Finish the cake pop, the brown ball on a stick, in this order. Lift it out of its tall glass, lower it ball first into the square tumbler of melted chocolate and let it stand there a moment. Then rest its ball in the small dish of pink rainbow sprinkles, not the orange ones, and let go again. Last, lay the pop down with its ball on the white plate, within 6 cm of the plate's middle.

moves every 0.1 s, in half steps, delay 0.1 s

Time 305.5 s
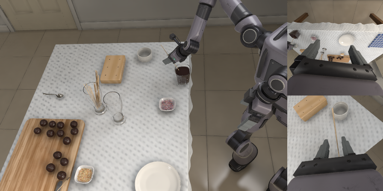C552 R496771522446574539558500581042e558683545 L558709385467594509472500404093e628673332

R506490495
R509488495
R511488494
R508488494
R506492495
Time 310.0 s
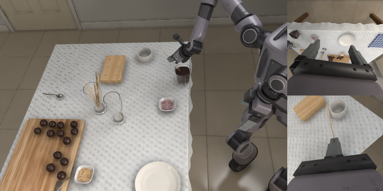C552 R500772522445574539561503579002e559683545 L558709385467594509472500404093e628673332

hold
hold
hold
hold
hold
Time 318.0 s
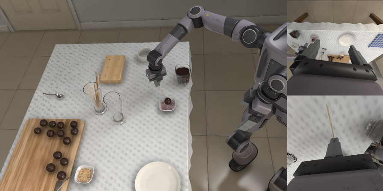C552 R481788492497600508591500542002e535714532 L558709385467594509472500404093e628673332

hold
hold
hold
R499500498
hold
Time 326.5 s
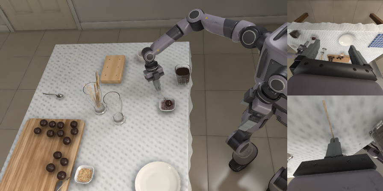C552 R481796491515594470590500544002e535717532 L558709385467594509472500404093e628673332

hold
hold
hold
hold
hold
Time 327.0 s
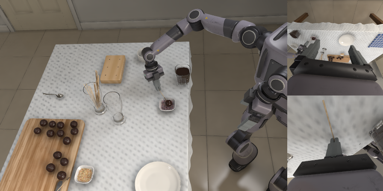C552 R481796491515594470590500544002e535717532 L558709385467594509472500404093e628673332

hold
hold
hold
hold
hold
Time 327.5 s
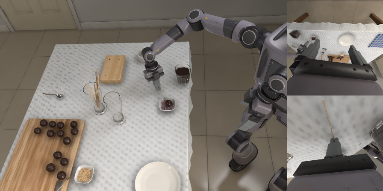C552 R481796491515594470590500544002e535717532 L558709385467594509472500404093e628673332

hold
hold
hold
hold
hold
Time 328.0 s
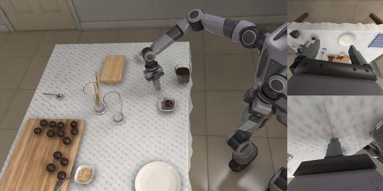C552 R481796491515594470590500544002e535717532 L558709385467594509472500404093e628673332

hold
hold
hold
hold
hold
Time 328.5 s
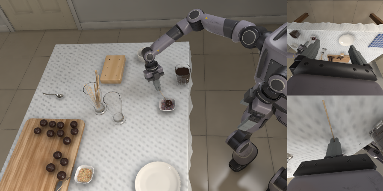C552 R481796491515594470590500544002e535717532 L558709385467594509472500404093e628673332

hold
hold
hold
hold
hold
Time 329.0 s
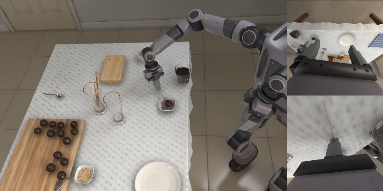C552 R481796491515594470590500544002e535717532 L558709385467594509472500404093e628673332

hold
hold
hold
hold
hold
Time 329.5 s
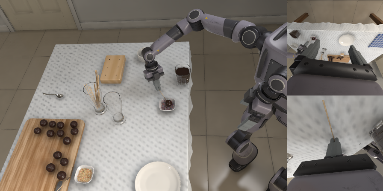C552 R481796491515594470590500544002e535717532 L558709385467594509472500404093e628673332

hold
hold
hold
hold
hold
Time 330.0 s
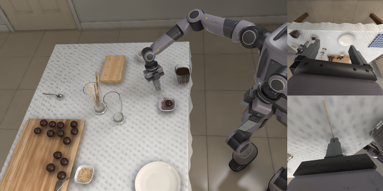C552 R481796491515594470590500544002e535717532 L558709385467594509472500404093e628673332

hold
hold
hold
hold
hold
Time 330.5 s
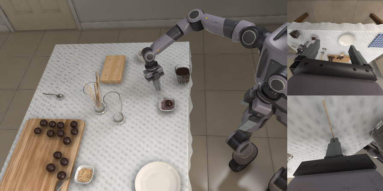C552 R481796491515594470590500544002e535717532 L558709385467594509472500404093e628673332

hold
hold
hold
hold
R500490500
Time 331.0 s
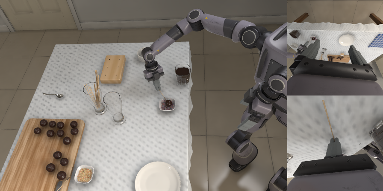C552 R481796491515594470590500544002e535717532 L558709385467594509472500404093e628673332

R500480500
R499468493498502501500
R499462480498504501500
R498464457500508500500
R498474434500510500500
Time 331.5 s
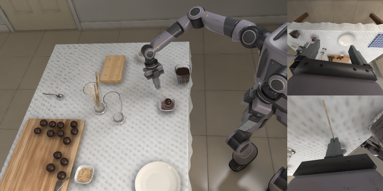C552 R481789488514594469591500542002e536715533 L558709385467594509472500404093e628673332

R498486413500514500500
R499494402500516500500
R499496395500518500500
R497496393500518500500
R500498393500518500500
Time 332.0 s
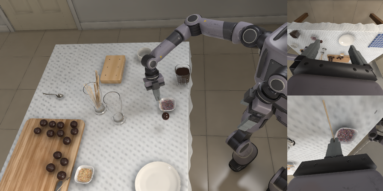C552 R481786461509594468596500527002e531723524 L558709385467594509472500404093e628673332

R500498393500518500500
R500498393501518502500
R499498392501516502500
R500498393500516500500
R500498393500518500500
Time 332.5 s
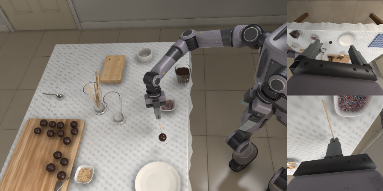C552 R481785433504595468599500512002e524732507 L558709385467594509472500404093e628673332

R501498395500518500500
R501498395500516500500
R501498395501516502500
R501500395501516502500
R502506408498514501500
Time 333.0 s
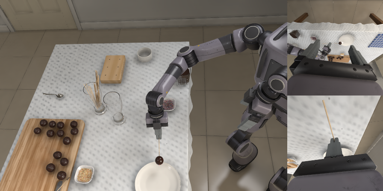C552 R481785405499595469600500497002e520735483 L558709385467594509472500404093e628673332

R500516425498512501500
R499528452
R500534474500504500500
R501530492
R500520497
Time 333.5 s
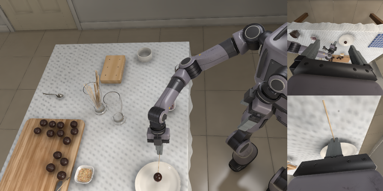C552 R481791394498595469600499490002e522737471 L558709385467594509472500404093e628673332

R500510500
hold
hold
hold
hold
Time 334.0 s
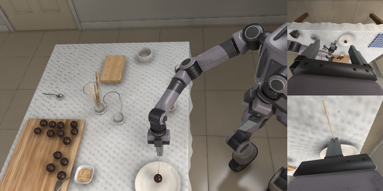C552 R481792394497595469600500490002e522738471 L558709385467594509472500404093e628673332

hold
hold
hold
hold
R500504500
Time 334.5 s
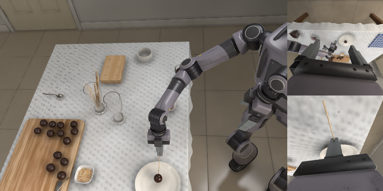C552 R481792394497595469600500490002e522738471 L558709385467594509472500404093e628673332

R500508500
R500512500
R500510500
R500510500
R500510500
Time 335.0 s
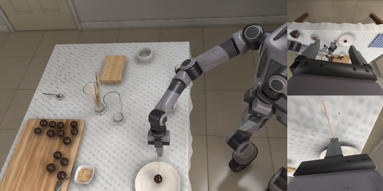C552 R481795394497595469600500490002e523739471 L558709385467594509472500404093e628673332

R500510500
R502510499
R500500500
hold
hold
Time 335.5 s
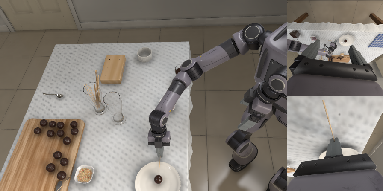C552 R481796394497595469600500490002e523739471 L558709385467594509472500404093e628673332

hold
hold
hold
hold
hold
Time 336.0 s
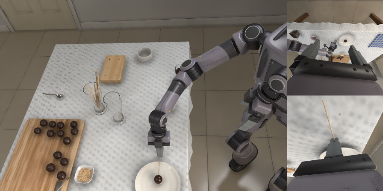C552 R481796394497595469600500490002e523739471 L558709385467594509472500404093e628673332

R500500500501500502529
hold
hold
hold
hold
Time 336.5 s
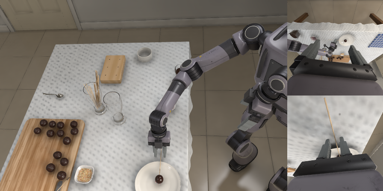C552 R481796394497595469600500490031e523739471 L558709385467594509472500404093e628673332

hold
R502496499
R503488500
R503472503500500500509
R502456506
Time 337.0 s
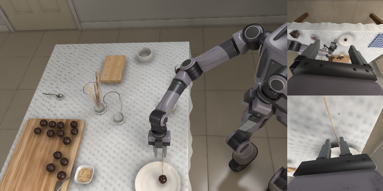C552 R482793394497595470600500490031e522738472 L558709385467594509472500404093e628673332

R508444509500500500517
R515436518
R524430529500500500524
R532428541
R541430549499500498508
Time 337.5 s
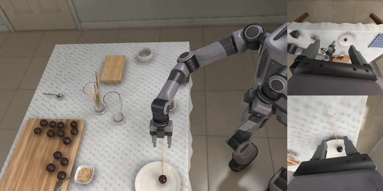C552 R487777400496595469600501490055e520734482 L558709385467594509472500404093e628673332

R545432554
R543434552499500498508
R540440548
R533454537e507506528
R523468525e511528504
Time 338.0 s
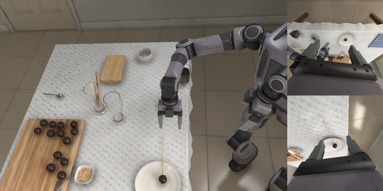C552 R497761413496595468600501490071e520730496 L558709385467594509472500404093e628673332

R513486515e510530497
R505494506502500499500
hold
hold
hold
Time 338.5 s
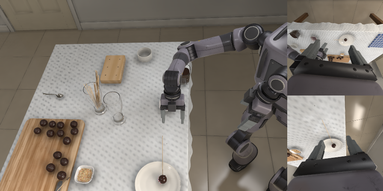C552 R499758415497595469600500490071e521734495 L558709385467594509472500404093e628673332

hold
hold
hold
hold
hold
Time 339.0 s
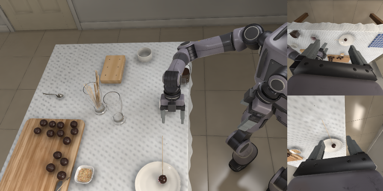C552 R499759415497595469600500490071e521734495 L558709385467594509472500404093e628673332

hold
hold
hold
hold
hold
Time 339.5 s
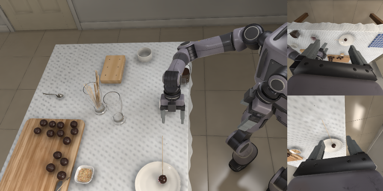C552 R499759415497595469600500490071e521734495 L558709385467594509472500404093e628673332

hold
hold
hold
hold
hold
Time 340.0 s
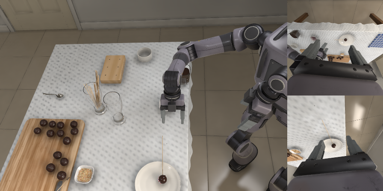C552 R499759415497595469600500490071e521734495 L558709385467594509472500404093e628673332

done
